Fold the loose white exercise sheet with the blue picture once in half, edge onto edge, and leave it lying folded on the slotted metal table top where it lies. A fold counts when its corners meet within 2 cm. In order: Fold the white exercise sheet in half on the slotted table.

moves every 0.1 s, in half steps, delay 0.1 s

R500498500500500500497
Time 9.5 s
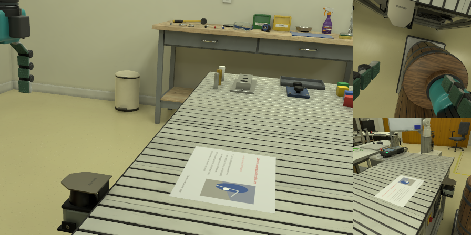C517 R426551428500600500478500402116

R514500504499494502500
R537504512496484507500
R565506520495476510500
R583508525493472511500
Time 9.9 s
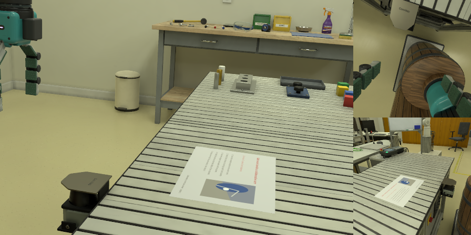C517 R432552430496600498486498401113

R592510527493470512500
R596512528493470512500
R596512528493472511500
R593512526493472511500
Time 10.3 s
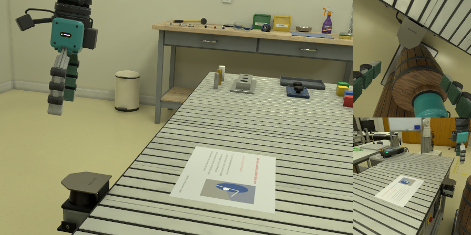C517 R455555436487599491512492401113

R593514526493470511500
R593514526493470511500
R593514526495470510500
R593516524495470510500
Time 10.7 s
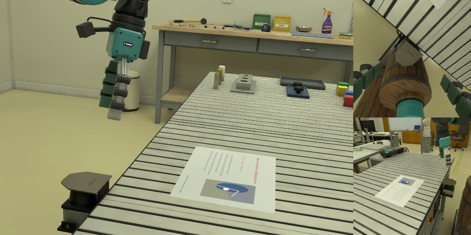C517 R476559442481597482536490407113

R591518525493472512500
R592520527493472511500
R593522524493470511500
R593522524493470511500
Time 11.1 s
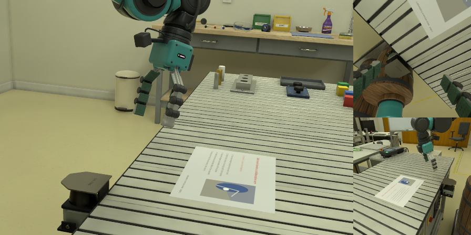C517 R497564448477593472557490418113

R591524525495470510500
R591524525495470510500
R590526523493472511500
R588530524493472511500
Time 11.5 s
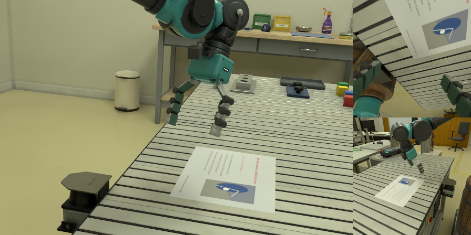C517 R515569453476590464572492431113

R586534522495470510500
R586536522495470510500
R586540522495470510500
R583544521494468508500
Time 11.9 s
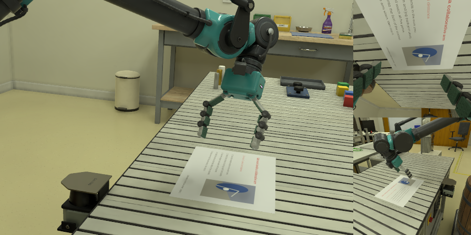C517 R535577459476586455586497449113

R574542518496470507500
R558536514496474507500
R534522509497482503500
R511506503498492501500
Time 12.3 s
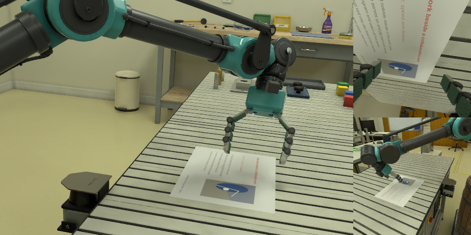C517 R550587463481583447595502469113

R500496500
hold
hold
hold
R497526497
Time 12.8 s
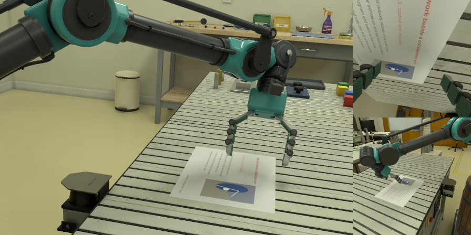C517 R551587463481582446595502470113

R498552494
R499550496
R498532499
R498514499
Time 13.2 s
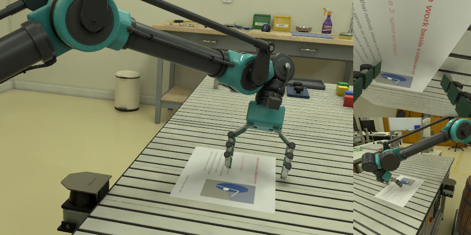C517 R551596462482582446595502470113

hold
hold
R496500501499500496488
R495498504
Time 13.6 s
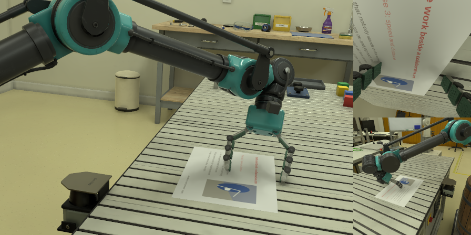C517 R550598462481582447595503470114

R495496506501500498500
R495496506
R495496504
R496500501499498496500
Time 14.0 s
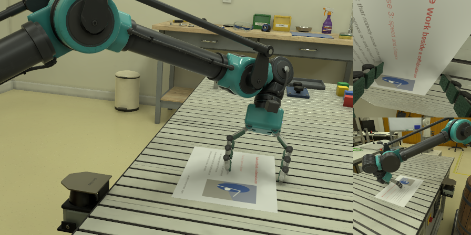C517 R550597463481583447595503470107

R496498501495500491500
R496494501494500485500
R496490499493500475500
R494486500493500469500
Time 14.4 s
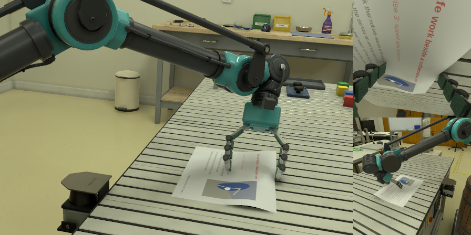C517 R549596464486582444595496470103

R492484500494500464500
R492484500493500462500
R492484500492500465500
R492484500493500469500
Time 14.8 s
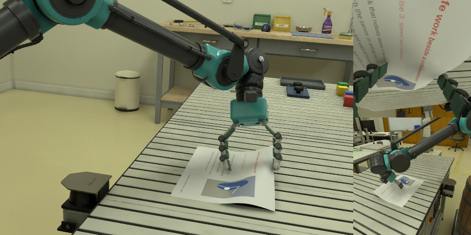C517 R548593464503581441592474470103

R494488500496500480500
hold
hold
R498498499
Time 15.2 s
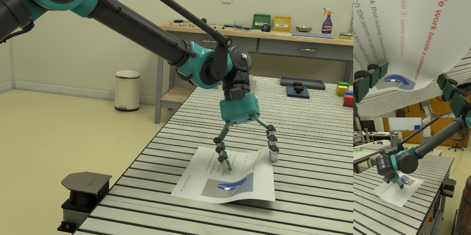C517 R547591464515577438587461471102

hold
R496496501499500498485
R490494503498500494500
R487492506497500490500
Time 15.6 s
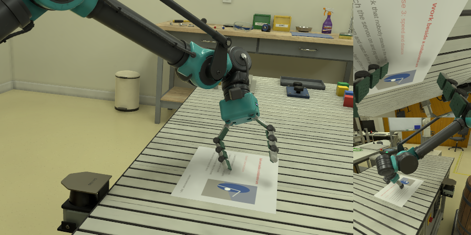C517 R547591464515577438587460471102

R487492506497500489500
R489492503496500487500
R492492500498500486500
R492492500496500480500
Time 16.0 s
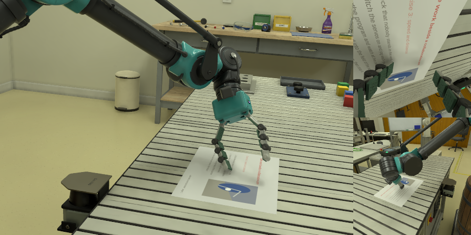C517 R545590466521574436584453473087

R488490502494500473500
R484488503492500467500
R484490503492500465500
R488492502494500473500
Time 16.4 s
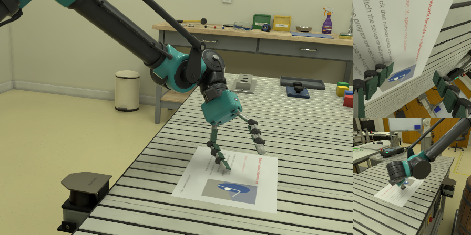C517 R542588466537564433570434475087

R494494500
hold
hold
hold
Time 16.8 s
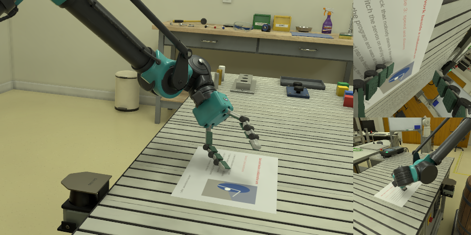C517 R541588466542560432564427477087

hold
R497496497
hold
hold
hold
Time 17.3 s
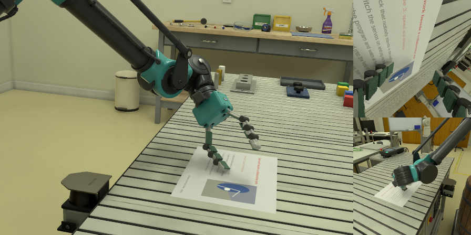C517 R541588466542560432565427477087

R499466498500500500525
R499442498499500502500
R507458496504500520500
R517484493510500539500
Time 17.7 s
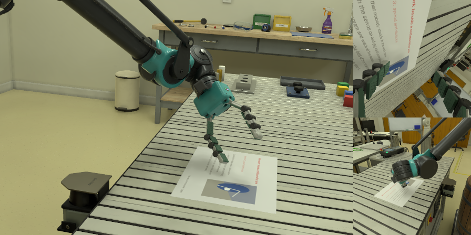C517 R541581466540561432567429477092

R526502488513500550500
R530512487513500557500
R530520487513500559500
R526522488515500558500
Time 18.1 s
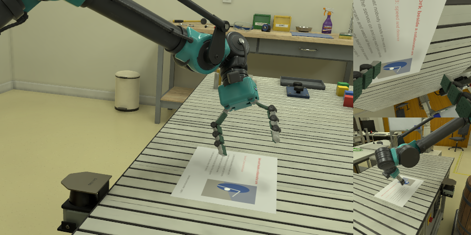C517 R547582464512577438589463472113

R519520488514500554500
R514518492513498544500
R505510496509498524500
hold
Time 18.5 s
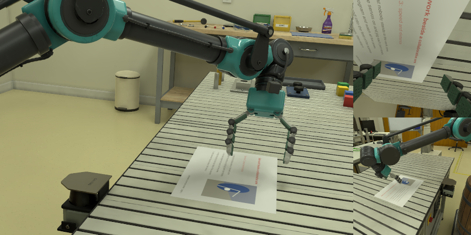C517 R551587463482583447596502471113

hold
hold
hold
R499496498
R499512496
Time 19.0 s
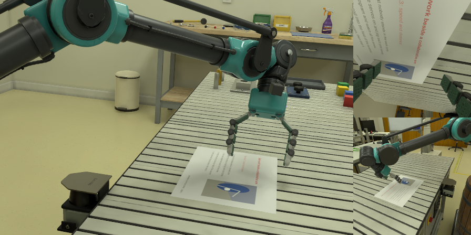C517 R551587463482583447596502471113

R496540495
R496550495
R499540496
R499522498
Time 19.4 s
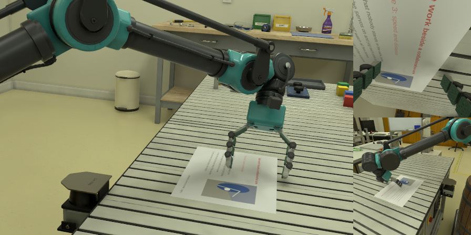C517 R551596462482583446596502471113

hold
hold
R498502499499502498500
hold
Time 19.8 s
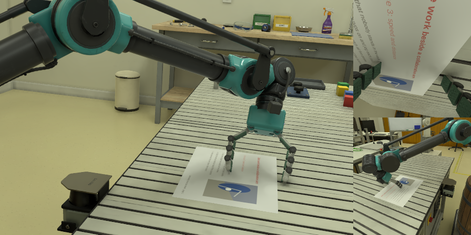C517 R551598462481583447596503471114

hold
R496498501499500498486
R495494504
R493494504
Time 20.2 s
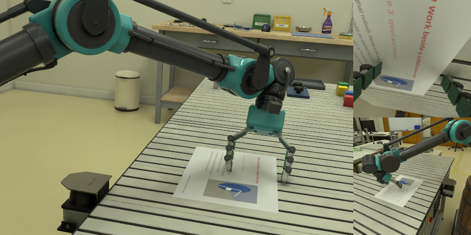C517 R551597462481582446596503471114

R493494504
hold
R498496501
hold
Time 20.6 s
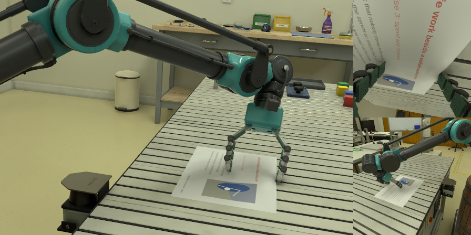C517 R550596463481582447595503470102

hold
hold
hold
hold
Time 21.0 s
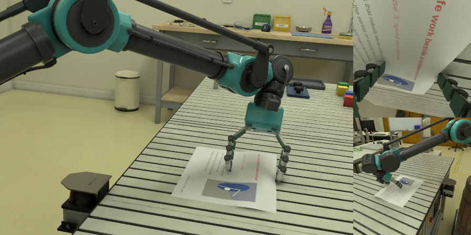C517 R550596463481582447595503470102

hold
R499498498498500492500
R498496499495500489500
R496494499495500485500
R496492499496500480500
R496490499495500476500
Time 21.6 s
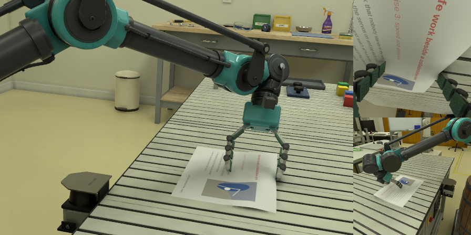C517 R550595463485582445595497470102

R496486499494500473500
R494486500493500469500
R494486500492500467500
R492486500493500469500
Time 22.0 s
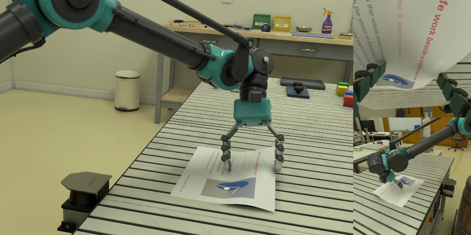C517 R549593464500581441593479471102

R492486500494500473500
R494490500495500483500
hold
hold
